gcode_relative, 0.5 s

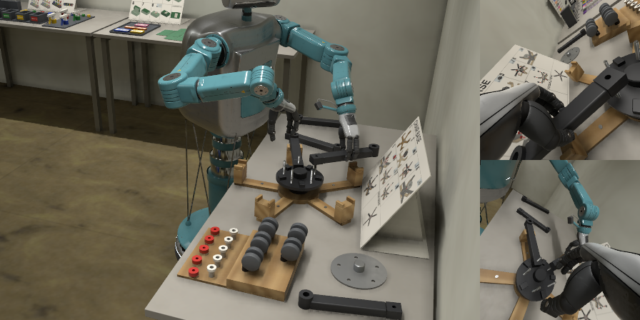R 465 -349 244, 0 0 -100, 26 96 0, 60, tips 15 9 125, 24 84 126, 6 84 126. L 595 -129 123, 1 0 -100, -79 62 -1, 28, tips 15 -24 124, 24 -67 125, 6 -67 126. Base. Camera 1232 -1697 941, -50 73 -46, 82 57 2

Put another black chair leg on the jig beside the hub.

T1 G91 G1 X0.0 Y0.0 Z0.0 A0.0 B0.0 C0.0 S60.2
T2 G91 G1 X0.2 Y0.1 Z-10.2 A0.2 B-0.5 C-0.5 S13.1
